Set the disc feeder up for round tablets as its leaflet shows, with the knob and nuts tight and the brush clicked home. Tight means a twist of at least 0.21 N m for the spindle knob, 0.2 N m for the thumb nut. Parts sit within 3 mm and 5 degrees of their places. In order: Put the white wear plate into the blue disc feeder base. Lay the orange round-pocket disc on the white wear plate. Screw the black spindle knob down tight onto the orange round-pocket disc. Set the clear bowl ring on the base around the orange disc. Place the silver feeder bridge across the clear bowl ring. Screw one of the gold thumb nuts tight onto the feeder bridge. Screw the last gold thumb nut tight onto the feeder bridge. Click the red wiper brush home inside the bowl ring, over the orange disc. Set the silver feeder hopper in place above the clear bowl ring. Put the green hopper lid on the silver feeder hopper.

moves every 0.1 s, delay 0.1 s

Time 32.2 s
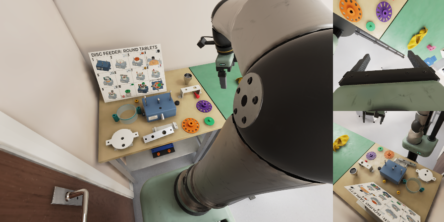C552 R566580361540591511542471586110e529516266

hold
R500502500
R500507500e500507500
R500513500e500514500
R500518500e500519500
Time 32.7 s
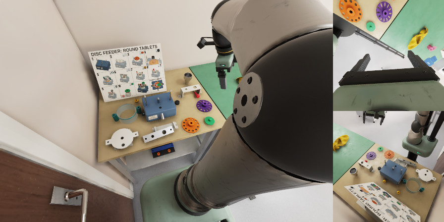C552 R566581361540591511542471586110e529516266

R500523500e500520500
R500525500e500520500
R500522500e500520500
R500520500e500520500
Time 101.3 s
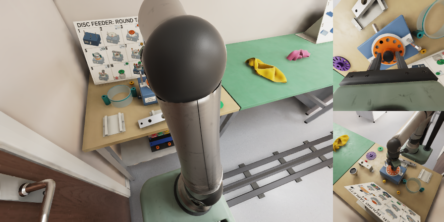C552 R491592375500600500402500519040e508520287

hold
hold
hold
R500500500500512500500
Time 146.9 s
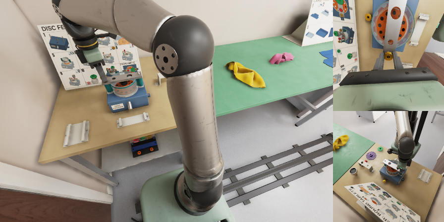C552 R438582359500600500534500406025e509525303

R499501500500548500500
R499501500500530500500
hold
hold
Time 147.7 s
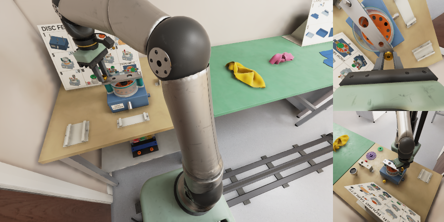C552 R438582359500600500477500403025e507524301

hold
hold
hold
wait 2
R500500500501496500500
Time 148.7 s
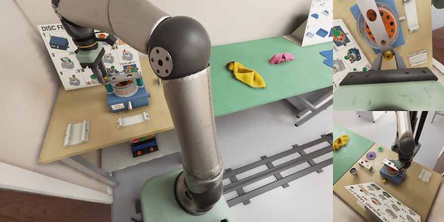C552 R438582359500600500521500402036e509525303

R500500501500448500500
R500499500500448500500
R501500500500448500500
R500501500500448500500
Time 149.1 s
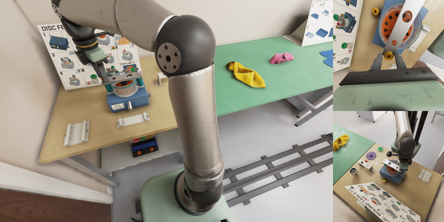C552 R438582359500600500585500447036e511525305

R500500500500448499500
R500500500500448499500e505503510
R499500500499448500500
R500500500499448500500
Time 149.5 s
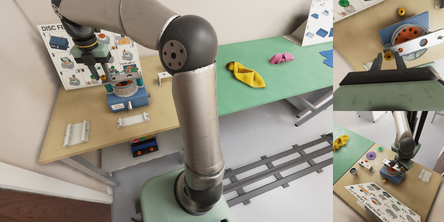C552 R438582359500600500597500523036e513526308

R500500500500448500500
R500500499500448500500
R500500500500448500500
R500500500500448500500e507505511
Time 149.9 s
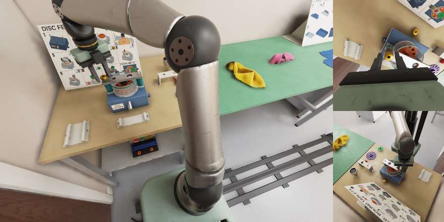C552 R438582359500600500551500586036e515527311

R501500500500448500500
R500500501500449500500
R499500500500448500500
R500500500500448500500e507506513
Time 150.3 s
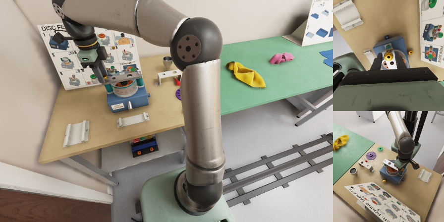C552 R438582359500600500475500597036e518530316

R500500500500448500500
R500500500500448500500
R500500500501448500500e506509515
R500500500500448500500
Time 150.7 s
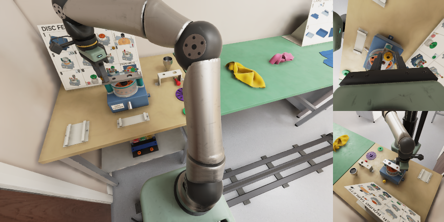C552 R438582359500600500413500549036e521533323

R500500500500448500500
R500500500500452500500
R501500500500470500500
hold
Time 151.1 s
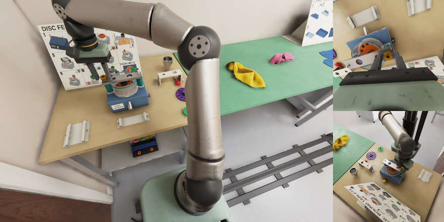C552 R438582359500600500402500479036e522537328

hold
R499500500
R499500500500500500464
R500500500
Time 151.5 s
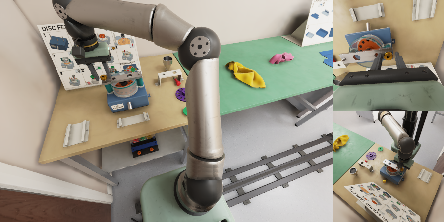C552 R438582359500600500403500475036e522537328

hold
hold
hold
hold
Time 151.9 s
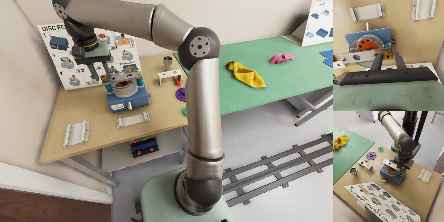C552 R438582359500600500403500475028e522537328

hold
hold
R499500500500504500500
R499500500500522500500
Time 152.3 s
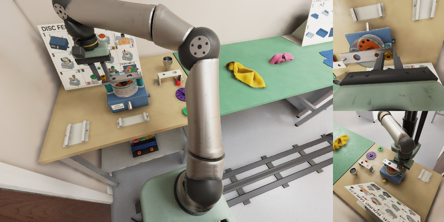C552 R438582359500600500403500477025e522537328

R499500500500542500500e497492489
R499500499500551500500
R499500499500552500500
R499500499500552500500
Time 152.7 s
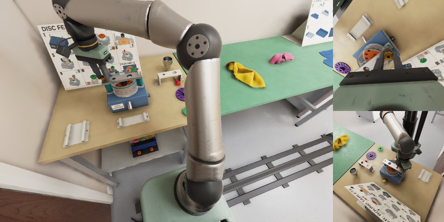C552 R438582359500600500411500546025e520533322

R499500500500552500500e494493487
R499500500500553500500
R499500500500553500500
R499500500500552500500
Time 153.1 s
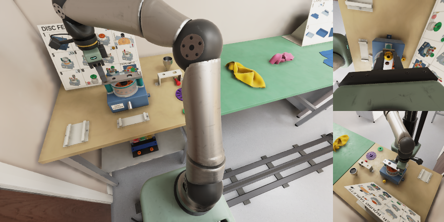C552 R438582359500600500471500596025e517529316

R499500500500552500500
R499500500500552500500e495496491
R499500500500553500500
R499500500500553500500
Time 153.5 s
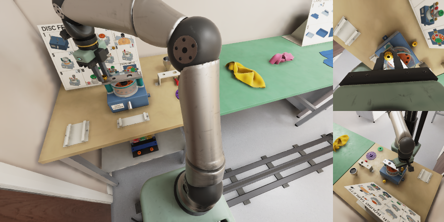C552 R438582359500600500548500588025e515527311

R499500500501552500500
R499500500500552500500
R499500500500552500500
R499500500500552500500e497498494
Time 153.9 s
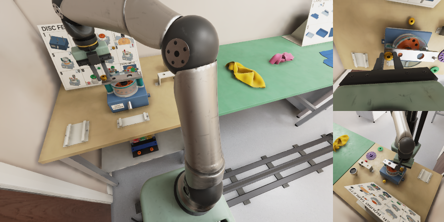C552 R438582359501600500596500527025e512526307

R499500500501552501500
R499500500501552500500
R499500499500553500500
R499500499500553501500
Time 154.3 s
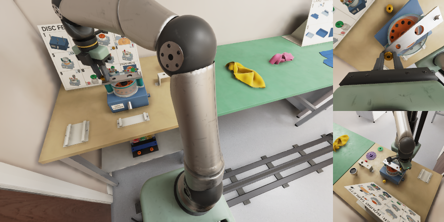C552 R438582359501600500586500450025e510525304

R499500500500552501500
R499500500500552500500
R499500500500552500500
R499500500500552500500e499500497
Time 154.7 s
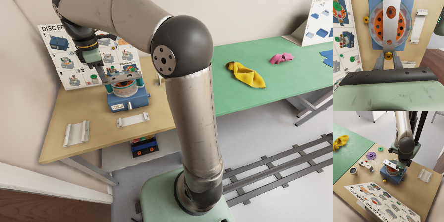C552 R438582359500600500514500401025e508525302

R499500500500548500500
R499500500500530500500
hold
hold
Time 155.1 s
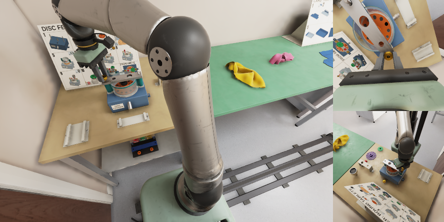C552 R438582359501600500478500402024e507525302

hold
R500500500500500501511
hold
R500500500
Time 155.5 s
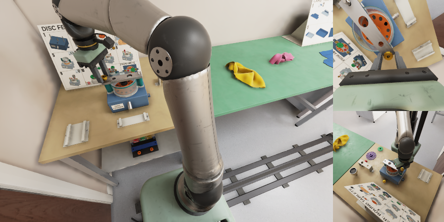C552 R438582359500600500478500403035e508524301

hold
R500501500500488500500
R500501500500467500500
R500500500500452500500
R500500500500448500500
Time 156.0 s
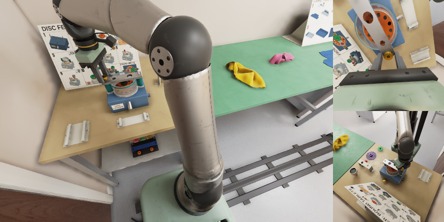C552 R438582359500600500511500401035e509525302

R500500500501448500500
R500500500500448500500
R500499499500448499500e505502508
R500500500500448500500
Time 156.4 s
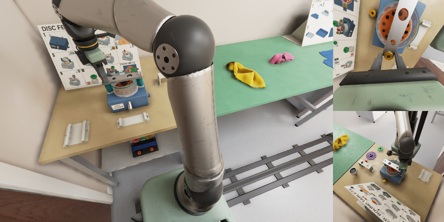C552 R438582359500600500585500447035e510525305

R500500500500448500500
R500501500500448500500
R500500500500448500500
R500500500500448500500
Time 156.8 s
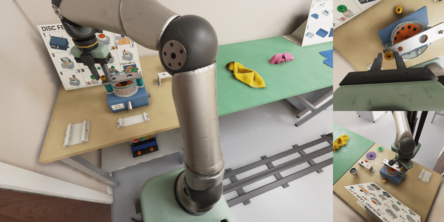C552 R438582359500600500599500513035e513526307

R500500500500448499500e505504510
R500500500500448499500
R500500500500448500500
R500500500500448500500
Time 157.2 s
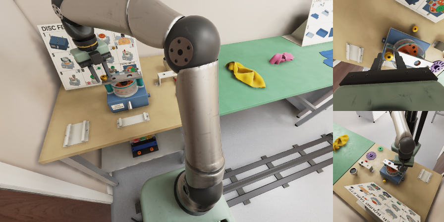C552 R438582359500600500560500580035e515527311

R500500500500448500500
R500500500500448500500e506506513
R500500500500448500500
R500501501500448499500
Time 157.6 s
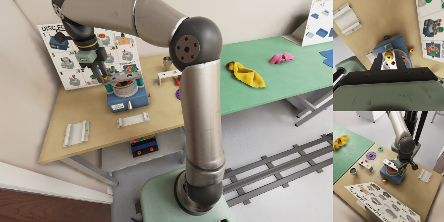C552 R438582359500600500484500599035e518529316

R500500499500448499500
R500500500500448500500
R500500501500448500500e507509516
R500500500500448500500
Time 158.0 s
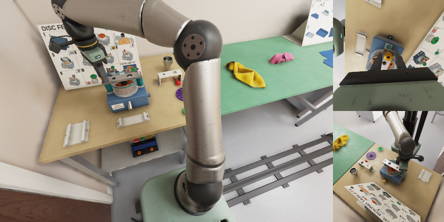C552 R438582359500600500418500558035e520532322

R500500500500448500500
R500500499500448500500
R500500500500460500500
R500500501500481500500
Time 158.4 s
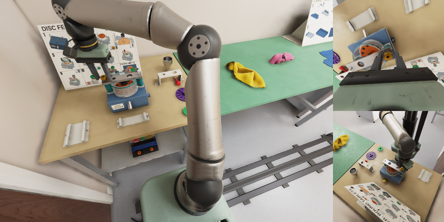C552 R438582359500600500401500484035e522536327

R500500500
hold
hold
R500500500500501500465
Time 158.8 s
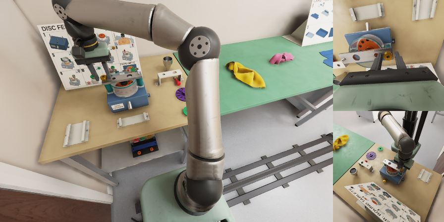C552 R438582359500600500403500475035e522537328

hold
hold
hold
R499500500500512500500e499500500
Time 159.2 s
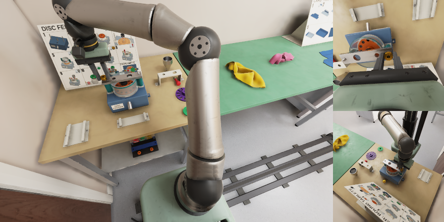C552 R438582359500600500403500475024e522537328

R499500500500533500500
R499501500500547500500
R499501500500552500500
R499501500500552500500
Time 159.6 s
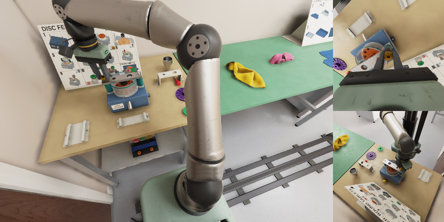C552 R438582359500600500407500537024e520533323

R499501500500552500500
R499501500500552500500e495493488
R499501500500552500500
R499501500500552500500
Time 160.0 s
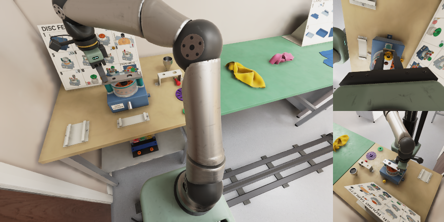C552 R438582359500600500461500592024e518530317

R499501500500552500500
R499501500500552500500
R499501500501552500500e496496491
R499501500501552500500
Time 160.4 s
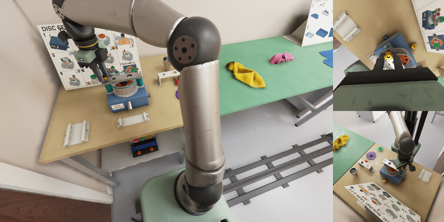C552 R438582359501600500539500592024e515527312

R499501500500552501500
R499501500500552501500
R499501500500552500500
R499501500500552500500
